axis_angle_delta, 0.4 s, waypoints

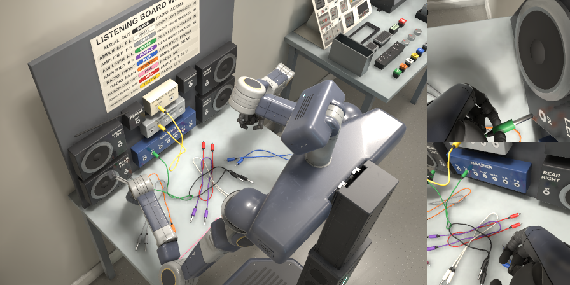R 404 -202 203, -48 53 -70, 87 22 -44, 13, tips 18 27 106, 17 66 108, 7 43 74, -10 40 66, -21 39 60. L 577 203 99, 54 -69 -48, 0 -57 82, 1, tips 18 -35 106, 19 -56 108, 7 -46 62, -10 -43 55, -22 -42 51. Base. Camera -272 718 1571, 42 -45 -79, -71 -70 2

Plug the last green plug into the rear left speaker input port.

right position: 3.4 4.7 4.4; rotation: 0.42 0.53 -0.73 17.8; thumb: 0.0 0.0 0.0; index: 0.0 0.0 0.1; middle: 0.0 0.0 0.0; ring: 0.0 0.0 -0.1; little: 0.0 0.0 0.0
left gripper: 0.0; thumb: 0.0 -1.6 -0.9; index: 0.4 1.7 -1.2; middle: 0.0 0.0 0.0; ring: -0.1 -0.1 0.0; little: 0.1 0.1 0.0
base: 0.0 0.0 0.0
